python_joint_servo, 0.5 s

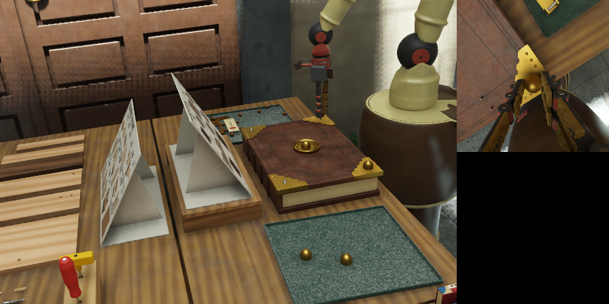R joints 32 -15 39 125 0 31 -167, 300 -169 984, 0 0 -100, -71 -70 0, 28. Torso joints 259. Base. Camera 1263 1250 1720, -34 -82 -46, -91 42 -7
arm.servo_j([0.566, -0.270, 0.682, 2.184, 0.004, 0.548, -2.915])
arm.gripper.move(0.028)
torso.move(0.259)
base.move(0.000, 0.000, 0.000)

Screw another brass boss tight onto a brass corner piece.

arm.servo_j([0.558, -0.267, 0.685, 2.184, 0.005, 0.542, -2.908])
arm.gripper.move(0.019)
